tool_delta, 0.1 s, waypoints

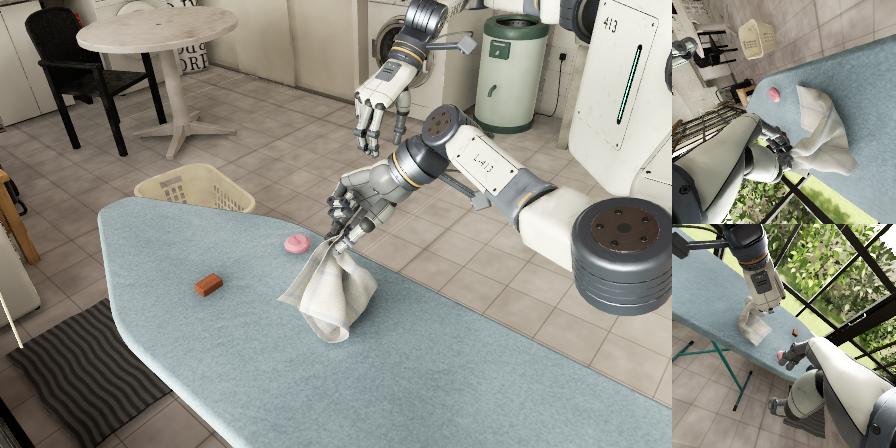R 66 401 815, -6 100 -5, -72 -8 -69, 51, tips 15 14 124, 24 80 126, 7 80 125, -10 40 66, -22 39 60. L -19 442 578, -66 55 -51, 32 -41 -86, 0, tips 16 -42 123, 23 -56 125, 7 -55 125, -10 -43 56, -22 -42 51. Camera 1440, -3 57 82, 100 5 0

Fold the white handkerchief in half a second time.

R500500500501500500501t500500500i500500500m500499500r500500500l501500499 L499492501500501510501t500490496i499506498m499505498r500500500l500500500
